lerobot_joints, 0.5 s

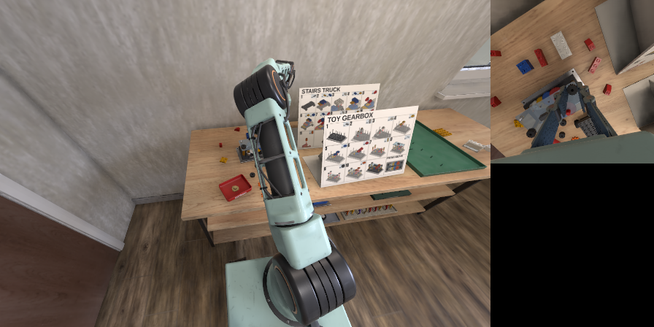R joints -13 53 -46 65 37 75 161, 643 -109 101, 1 0 -100, -18 -98 0, 23. Torso joints 229. Base. Head -8 48. Camera -2 124 604, 66 -9 -74, -14 -99 0
{"j1.pos": -12.9, "j2.pos": 53.1, "j3.pos": -46.2, "j4.pos": 64.9, "j5.pos": 36.7, "j6.pos": 75.4, "j7.pos": 161.1, "grip.pos": 17, "t1.pos": 229.0, "forward.pos": 0.0, "left.pos": 0.0, "turn_left.pos": 0.0, "pan.pos": -7.9, "tilt.pos": 47.9}

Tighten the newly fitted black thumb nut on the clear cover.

{"j1.pos": -12.9, "j2.pos": 53.1, "j3.pos": -46.2, "j4.pos": 64.9, "j5.pos": 36.7, "j6.pos": 75.4, "j7.pos": 161.0, "grip.pos": 25, "t1.pos": 229.0, "forward.pos": 0.0, "left.pos": 0.0, "turn_left.pos": 0.0, "pan.pos": -7.8, "tilt.pos": 47.8}
